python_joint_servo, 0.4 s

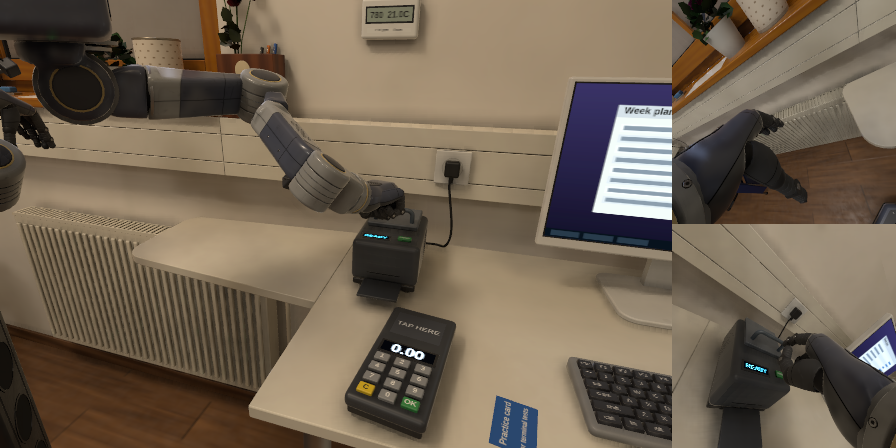R joints 87 84 109 90 -26 -99 -119, -79 -674 152, 15 -43 -89, 38 -80 46, 0, tips 32 78 95, 29 110 122, 5 40 64, -10 38 59, -22 37 55. L joints -84 68 58 109 -49 -95 -30, 420 -68 262, 2 -6 -100, -89 46 -5, 96, tips 15 12 123, 21 -106 124, 4 -106 125, -13 -107 122, -28 -104 102. Torso joints 655. Camera -646 -275 433, 82 -43 -37, -46 -89 1
right.servo_j([1.510, 1.470, 1.905, 1.564, -0.446, -1.736, -2.084])
right.gripper.move(0.000)
right.move_thumb(0.032, 0.078, 0.095)
right.move_index(0.029, 0.110, 0.122)
right.move_middle(0.005, 0.040, 0.064)
right.move_ring(-0.010, 0.038, 0.059)
right.move_little(-0.022, 0.037, 0.055)
left.servo_j([-1.458, 1.180, 1.008, 1.902, -0.849, -1.658, -0.530])
left.gripper.move(0.096)
left.move_thumb(0.015, 0.012, 0.123)
left.move_index(0.021, -0.106, 0.124)
left.move_middle(0.004, -0.106, 0.125)
left.move_ring(-0.013, -0.107, 0.122)
left.move_little(-0.028, -0.104, 0.102)
torso.move(0.655)

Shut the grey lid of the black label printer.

right.servo_j([1.494, 1.598, 1.725, 1.674, -0.640, -1.846, -1.975])
right.move_thumb(0.033, 0.078, 0.095)
right.move_index(0.029, 0.110, 0.121)
right.move_middle(0.005, 0.041, 0.064)
right.move_ring(-0.009, 0.037, 0.059)
left.servo_j([-1.458, 1.185, 1.005, 1.901, -0.855, -1.660, -0.531])
torso.move(0.654)
